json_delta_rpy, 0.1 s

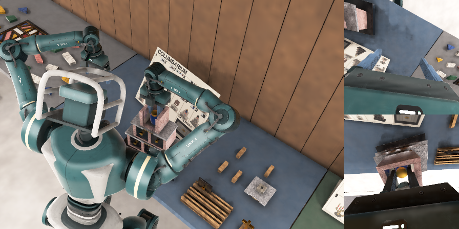R 318 -105 286, 0 0 -100, -10 -99 0, 28. L 396 212 281, 0 0 -100, 10 99 0, 104. Base. Camera -486 -507 1308, 61 25 -75, 42 -91 4

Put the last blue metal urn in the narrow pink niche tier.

{"right": {"grip": 0.38}}
